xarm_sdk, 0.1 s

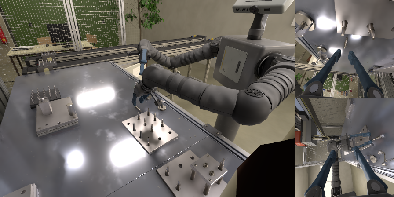R 589 -50 215, 15 96 -22, 13 -24 -96, 63. L 629 39 58, 24 -54 -80, 92 40 0, 26. Camera 677 728 484, -13 -85 -51, -99 15 0
right.set_servo_cartesian([589.0, -50.2, 215.1, -102.9, -9.4, -6.8])
right.set_gripper_position(429)
left.set_servo_cartesian([629.5, 39.3, 57.9, 180.0, 36.4, 113.6])
left.set_gripper_position(178)

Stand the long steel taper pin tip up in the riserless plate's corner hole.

right.set_servo_cartesian([589.0, -50.1, 215.2, -102.9, -9.4, -6.9])
left.set_servo_cartesian([629.5, 38.8, 56.2, 180.0, 36.9, 113.7])
